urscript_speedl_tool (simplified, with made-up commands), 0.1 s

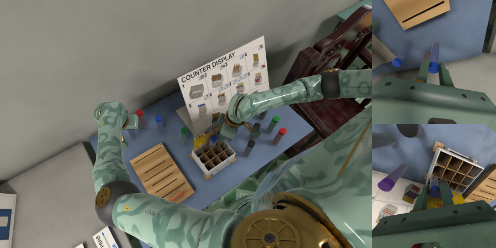R 128 779 412, -17 98 7, -38 0 -92, 29. L -232 753 433, -1 94 34, -100 -1 -1, 24. Base. Camera 893, -1 86 51, 100 2 0

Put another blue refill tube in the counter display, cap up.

right: speedl(in_tool([0.007, -0.002, -0.112, 0.00, 0.00, 0.00]), a=5)
right: rq_move(164)
left: speedl(in_tool([0.084, -0.192, -0.091, 0.00, 0.00, 0.00]), a=5)
left: rq_move(221)
set_base([0.000, 0.000, 0.00])
